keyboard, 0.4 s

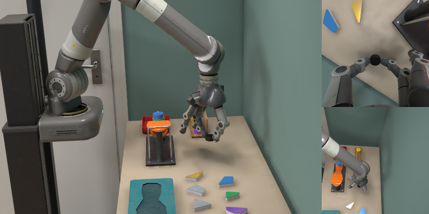R 135 658 1662, 0 100 0, -67 0 74, 28, tips 0 -27 175, 30 97 176, 0 24 178, -30 97 176. Camera 755, -1 32 95, 100 4 0

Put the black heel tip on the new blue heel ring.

> a10 r41 w28 x14 index 0 -3 0 ring 0 -1 0
